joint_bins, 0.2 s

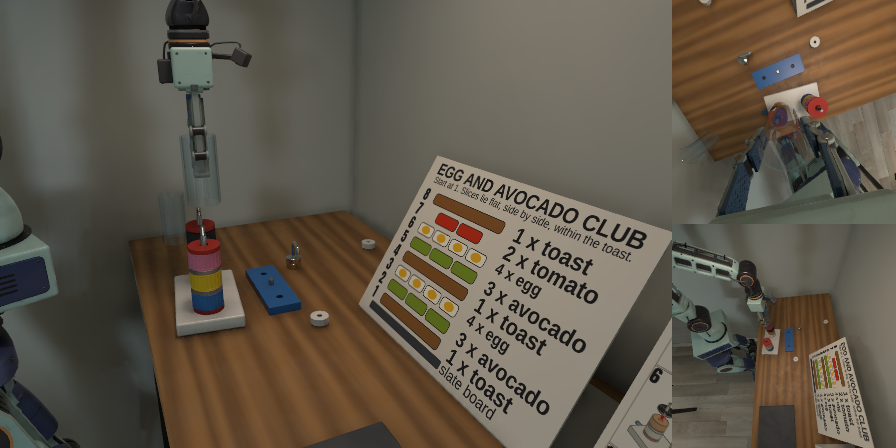R joints 0 -3 -19 122 -2 61 11, 348 -115 261, 0 -1 -100, -49 -87 0, 58. Torso joints 405. Base. Camera -108 -864 452, 68 65 -34, 69 -73 1

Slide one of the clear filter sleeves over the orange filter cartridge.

124 125 133 131 127 127 137 83 128 128 128 128
